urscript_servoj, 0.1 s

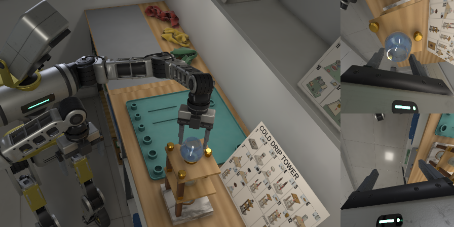R joints 105 11 -74 85 -76 109 -101, 403 4 361, 0 0 -100, 0 100 0, 110. L joints 103 49 -78 68 97 -101 -29, 543 324 354, 17 -20 -97, 78 63 1, 68. Torso joints 434. Base. Camera 1059 -234 1205, -54 48 -69, 63 77 4
servoj([1.8355, 0.1837, -1.2940, 1.4899, -1.3234, 1.9066, -1.7565]) # right
rq_move(0) # right
servoj([1.7983, 0.8572, -1.3536, 1.1819, 1.6996, -1.7577, -0.5148]) # left
rq_move(97) # left
set_torso([0.434])
set_base([0.000, 0.000, 0.0000])

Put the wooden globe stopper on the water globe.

servoj([1.8352, 0.1845, -1.2938, 1.4911, -1.3233, 1.9065, -1.7562]) # right
servoj([1.8112, 0.8478, -1.3497, 1.1668, 1.6994, -1.7730, -0.5170]) # left
set_base([0.000, 0.000, -0.0003])
